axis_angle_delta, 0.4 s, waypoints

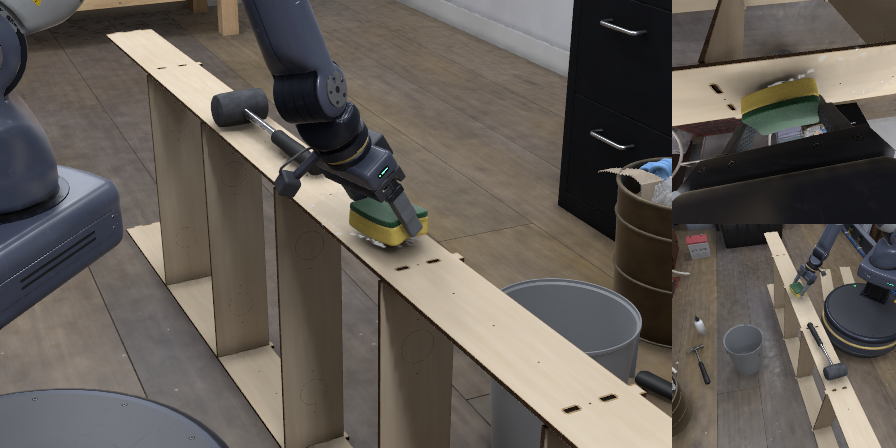R 403 -333 534, 47 -26 -84, 49 87 0, 81. Camera -762 -752 1078, 84 36 -41, 38 -92 -1

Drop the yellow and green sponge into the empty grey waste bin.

position: -0.7 1.4 -2.0; gripper: 8.0
